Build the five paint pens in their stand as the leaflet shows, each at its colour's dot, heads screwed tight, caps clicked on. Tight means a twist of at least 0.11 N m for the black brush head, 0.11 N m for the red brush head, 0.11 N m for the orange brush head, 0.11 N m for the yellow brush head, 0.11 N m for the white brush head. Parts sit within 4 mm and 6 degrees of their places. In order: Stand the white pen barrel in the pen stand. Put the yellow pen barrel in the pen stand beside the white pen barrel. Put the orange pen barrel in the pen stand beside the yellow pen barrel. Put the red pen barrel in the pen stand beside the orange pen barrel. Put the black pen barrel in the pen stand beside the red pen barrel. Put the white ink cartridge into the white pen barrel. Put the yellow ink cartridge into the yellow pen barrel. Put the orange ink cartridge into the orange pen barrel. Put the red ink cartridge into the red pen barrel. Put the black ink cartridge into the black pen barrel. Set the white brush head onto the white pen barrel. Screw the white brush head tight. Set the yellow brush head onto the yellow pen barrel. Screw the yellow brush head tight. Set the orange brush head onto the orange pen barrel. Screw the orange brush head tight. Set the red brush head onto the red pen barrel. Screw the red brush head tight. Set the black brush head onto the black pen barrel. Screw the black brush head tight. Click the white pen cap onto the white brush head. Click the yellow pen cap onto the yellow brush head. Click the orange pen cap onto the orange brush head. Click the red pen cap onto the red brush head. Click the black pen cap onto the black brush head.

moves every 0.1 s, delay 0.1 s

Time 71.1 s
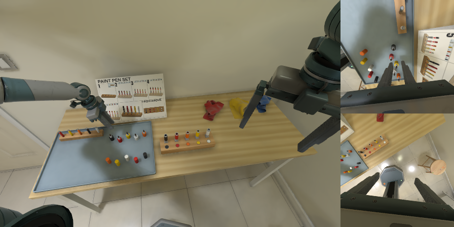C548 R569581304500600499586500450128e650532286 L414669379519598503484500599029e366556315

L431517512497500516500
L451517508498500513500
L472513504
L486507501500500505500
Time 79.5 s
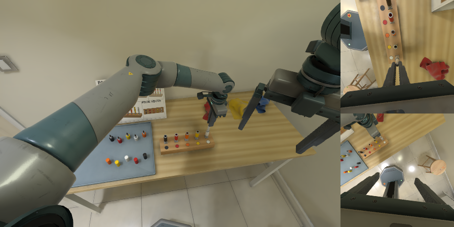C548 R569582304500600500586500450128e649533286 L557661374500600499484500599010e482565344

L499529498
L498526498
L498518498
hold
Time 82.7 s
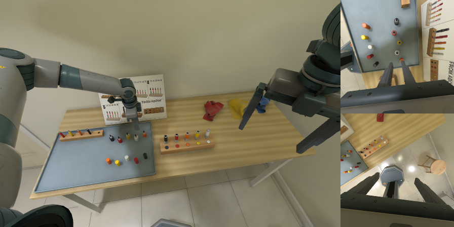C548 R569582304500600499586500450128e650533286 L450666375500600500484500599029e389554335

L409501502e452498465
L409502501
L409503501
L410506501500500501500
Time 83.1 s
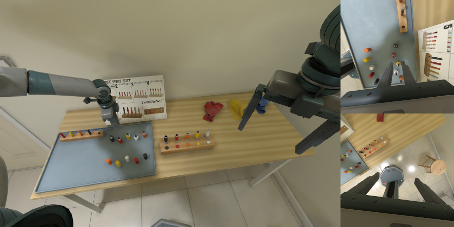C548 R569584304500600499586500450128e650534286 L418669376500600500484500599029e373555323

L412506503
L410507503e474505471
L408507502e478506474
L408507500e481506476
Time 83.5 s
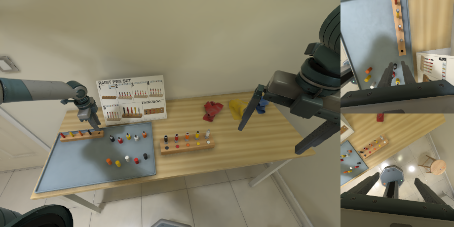C548 R569582304500600499586500450128e650533286 L389670377500600499484501599029e364556312

L410507498e486507482
L413510498
L419513500
L435515500
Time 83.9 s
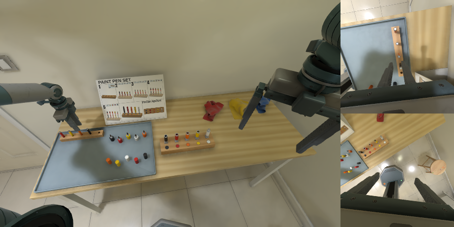C548 R569582305500600500586500450128e650533286 L365673377500600499484501599029e360558307

L453516500
L473511499
L487506499
hold
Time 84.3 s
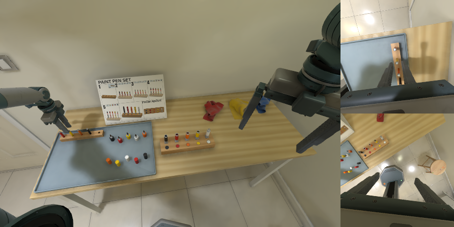C548 R570582304500600499586500450128e650533286 L353678377500600499484501599029e360563307

hold
hold
hold
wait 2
L502498499
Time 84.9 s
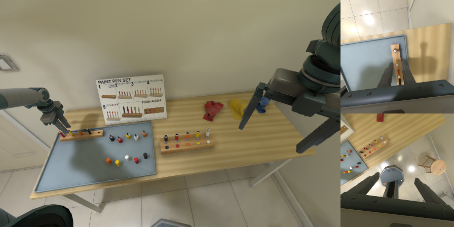C548 R569582304500600499586500450128e650533286 L352678377500600500484500599029e360563307

L503497499
hold
L502498499
hold
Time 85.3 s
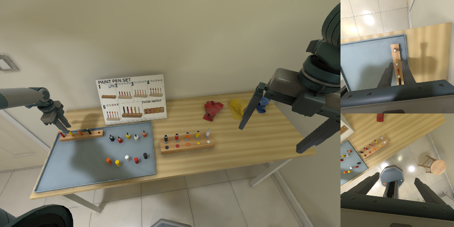C548 R569582304500600499586500450128e650533286 L353678377500600500484500599029e360563307

hold
L503506497
L505513496
L505513496
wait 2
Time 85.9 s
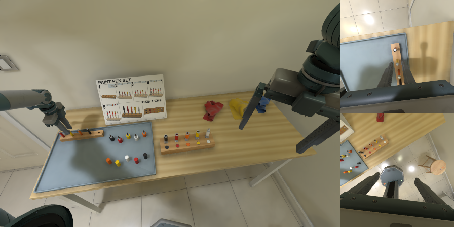C548 R569582305500600499586500450128e650533286 L354682377500600499484500599029e361565308

hold
hold
L500500499
L499501499500500500470
L499501499
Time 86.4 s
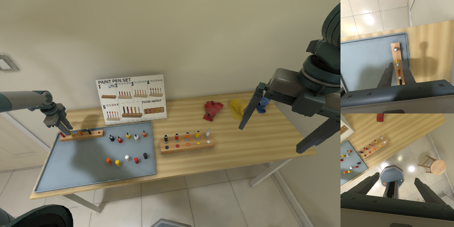C548 R569582304500600499586500450128e650533286 L354682377500600500484500599029e361565308

hold
hold
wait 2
L500486498e498492499
L501471498e493483494
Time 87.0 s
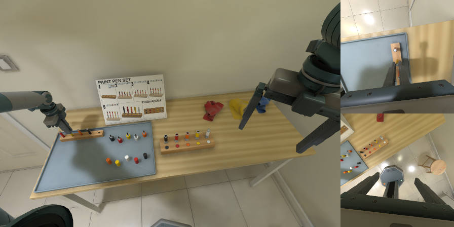C548 R569582305500600499586500450128e650533286 L353683377500600499484501599010e361565308

L504453498e488474488
L511442496e485471482
L526437495e485472480
L543439494e488474483
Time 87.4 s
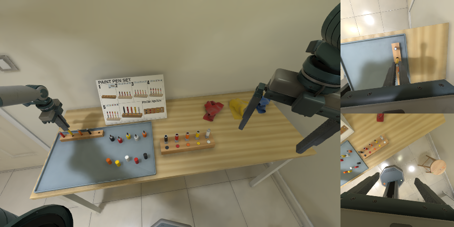C548 R569582304500600499586500450128e650533286 L355669376499600500484500599010e356556302

L559450494e495481494
L571462495e501485504
L579477496e509490514
L583487497e515493523
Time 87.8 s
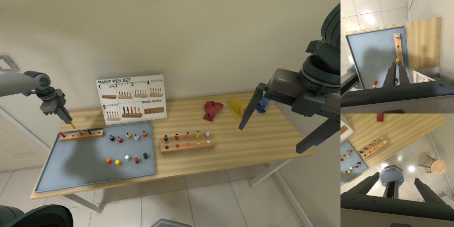C548 R569582305500600499586500450128e650534286 L373654375499600500484500599010e355550300

L586493498e520493529
L588495498e525495535
L589496497e530495539
L589497497e534495541
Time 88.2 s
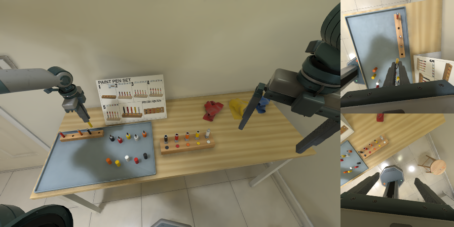C548 R569582305500600499586499450128e650533286 L400652375499600500484500599010e362549310

L589497496
L589496497
L589497496
L589499495e553500545
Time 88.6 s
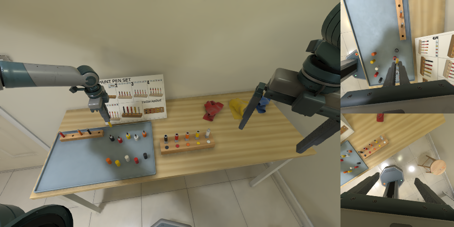C548 R569582304500600499586500450128e650533286 L428651375499600500484500599010e374547324

L587498494e556498543
L586497493
L586496494
L587495495
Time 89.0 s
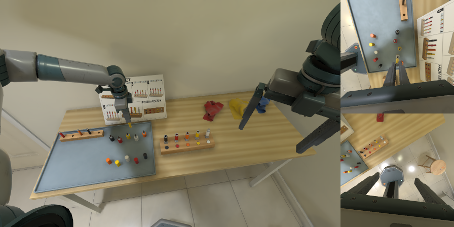C548 R569582304500600499586500450128e650533286 L459650374499600499484500599010e391547337

L588495496e569503533
L588495496e573503530
L586496496e575504526
L585496496e575504521
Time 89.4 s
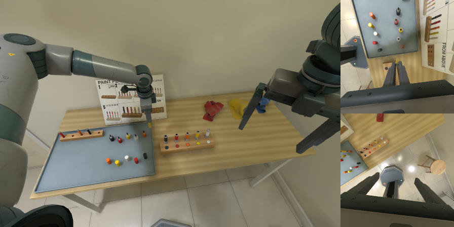C548 R569582304500600499586500450128e649533286 L483650373499600499484501599010e414548347

L583498497e576508517
L584500497e577508513
L585501496
L585502496
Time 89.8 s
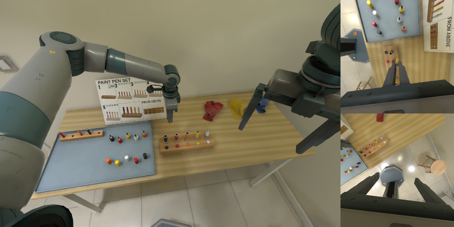C548 R569582304500600499586500450128e649533286 L510649373499600499484501599010e438550351

L582505497
L576508499e576518494
L559514498
L541516497
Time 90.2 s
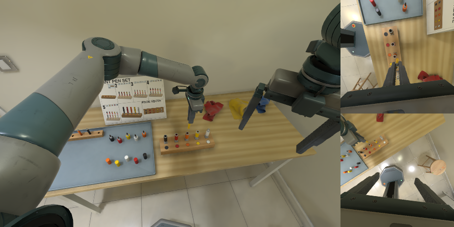C548 R569582304500600500586500450128e649533286 L538652372499600499484501599010e461555351

L522513497
hold
hold
L499500499
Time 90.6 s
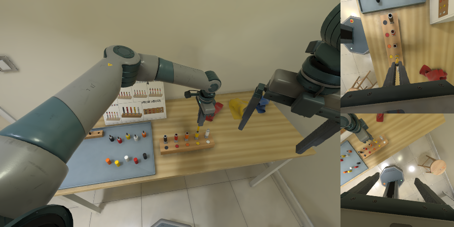C548 R569583304500600499586500450128e649533286 L543656372499600499484500599010e467558349

hold
hold
hold
hold
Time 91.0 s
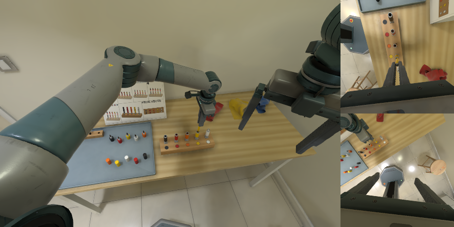C548 R569583304500600499586500450128e649533286 L544656372499600500484500599010e467558349

L497500499
L496500499
hold
hold
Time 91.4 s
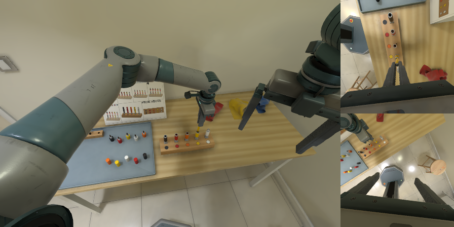C548 R569583304500600499586500450128e649533286 L543656372499600499484500599010e466558350

hold
L499498497
L499498495
L499501496
L499505497
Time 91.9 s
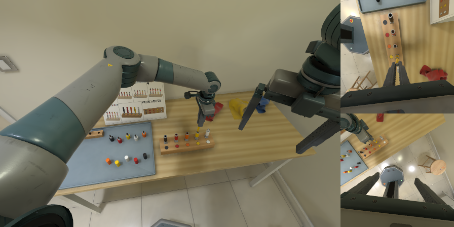C548 R569583304500600499586500450128e649533286 L543656371499600500484500599010e466558350

L499513498
L499520498
L499526498
L498529498
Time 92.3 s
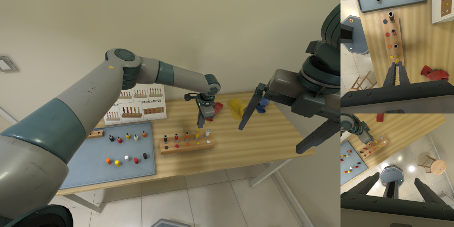C548 R569583304500600500586500450128e649533286 L543661371499600499484501599010e467562349

L498529498e509519496
L498526498
L499518498
hold
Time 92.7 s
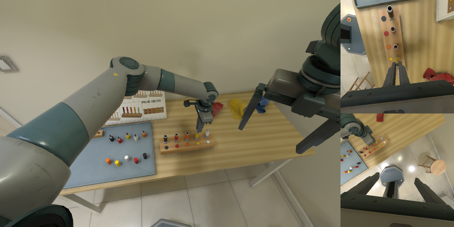C548 R569582304500600499586500450128e649533286 L543669371499600499484500599010e469567348

hold
hold
hold
L499499498500500500519
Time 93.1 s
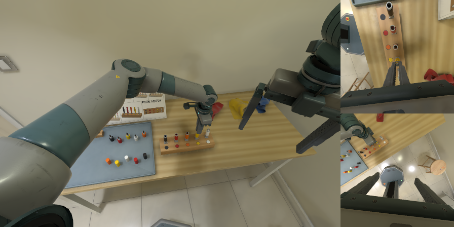C548 R569582304500600499586500450128e649533286 L543671371500600500484500599010e469567348

hold
hold
hold
hold
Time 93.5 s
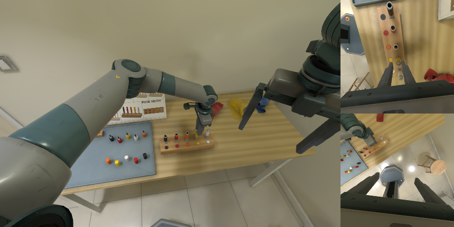C548 R569582304500600500586500450128e649533286 L543671370499600500484500599029e469568348

hold
L493487499
L483477499
L461470501
L440473502e443476511
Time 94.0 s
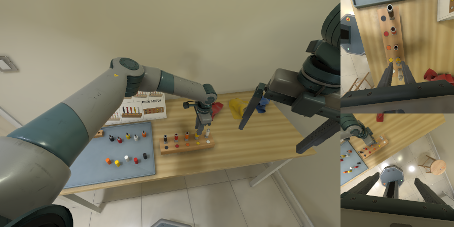C548 R569582304500600499586500450128e649533286 L539666370499600500484500599029e463564349

L423479502e430478509
L415488501e424483504
L412496501e423489499
L411502501e424495494
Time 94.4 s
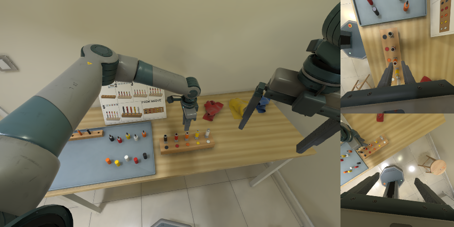C548 R569582304500600500586500450128e649533286 L514661371500600501484499599029e440557351

L409505502e423496489
L408505503e425497485
L408504504e427495481
L409504504
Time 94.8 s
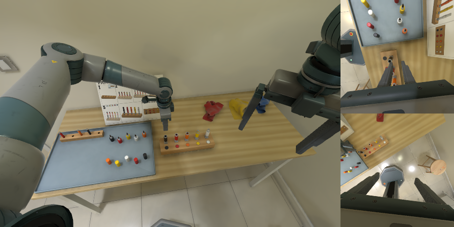C548 R569583304500600499586500450128e649533286 L486663373500600500484500599029e415555347

L409504505
L407505506
L406507506e439499468
L407507505
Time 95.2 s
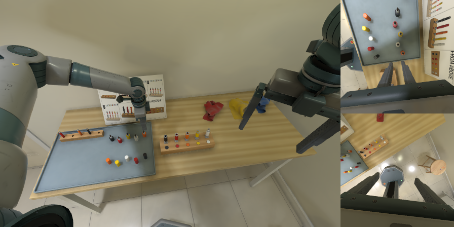C548 R569582304500600500586500450128e650533286 L460664374500600500484500599029e393554337

L409507505
L410507504
L410507503e457502465
L410507502e461502465
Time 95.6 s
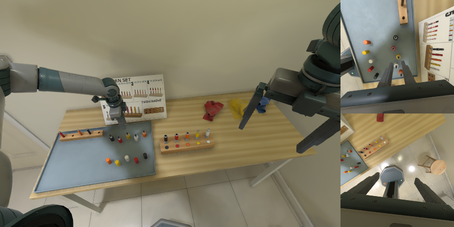C548 R569582304500600500586500450128e650533286 L428667376500600500484500599029e376555325

L410507501e465502466
L410509500e470506469
L410509501e475505472
L411509502
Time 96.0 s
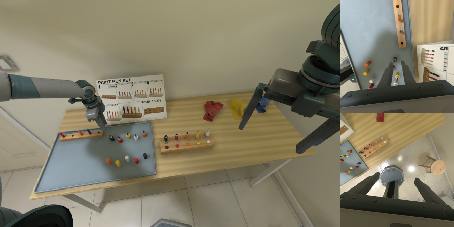C548 R569582304500600499586500450128e650533286 L403670377500600500484500599029e366556314

L414511501
L419513500
L434516499
L451516500
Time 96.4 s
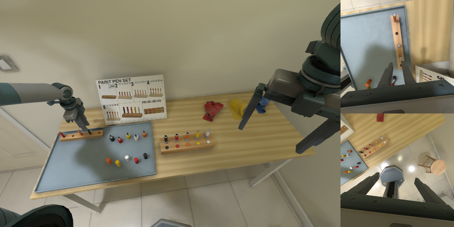C548 R569582304500600499586500450128e650534286 L376674378500600499484501599029e361559308

L471512499
L486506500
L495502499
hold
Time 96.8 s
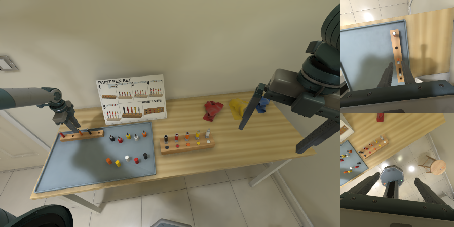C548 R569582304500600499586500450128e650534286 L366679378500600500484500599029e361562308

hold
hold
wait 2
L503498499
hold
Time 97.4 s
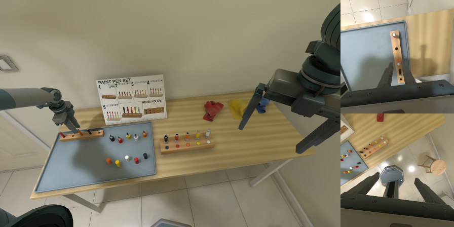C548 R569582304500600499586500450128e650534286 L366679378500600500484500599029e361562308

hold
L502498499
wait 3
L500499501
L500502503
